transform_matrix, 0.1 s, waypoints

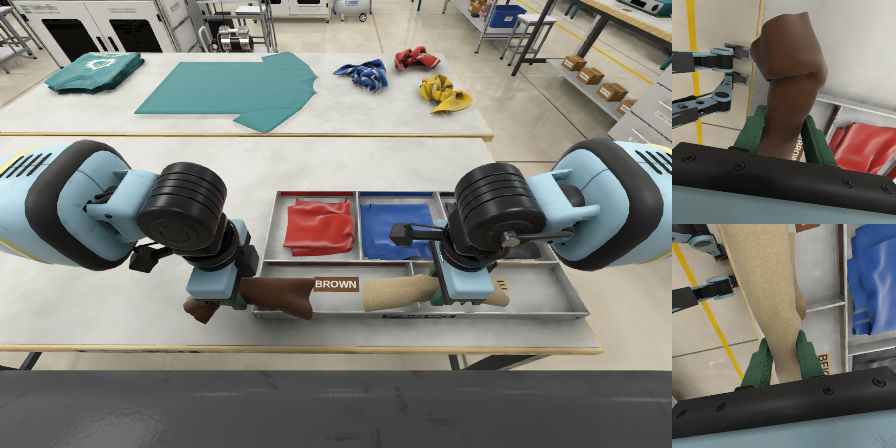R 346 -168 945, 0 0 -100, 100 0 0, 28. L 346 158 945, 0 0 -100, 100 0 0, 42. Base. Head 0 52. Camera 161 0 1361, 62 0 -79, 0 -100 0
right matrix: 0.004 1.000 0.003 0.346 1.000 -0.004 0.000 -0.168 0.000 0.003 -1.000 0.945; gripper: 0.028
left matrix: -0.001 1.000 -0.001 0.346 1.000 0.001 -0.003 0.158 -0.003 -0.001 -1.000 0.945; gripper: 0.042
base: 0.000 0.000 0.000
head: 0.000 0.908

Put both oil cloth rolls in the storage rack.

right matrix: 0.002 1.000 0.006 0.346 1.000 -0.002 0.005 -0.169 0.005 0.006 -1.000 0.948; gripper: 0.018
left matrix: 0.006 1.000 -0.005 0.346 1.000 -0.006 -0.002 0.157 -0.002 -0.005 -1.000 0.947; gripper: 0.032
base: -0.001 -0.006 0.000
head: -0.015 0.897
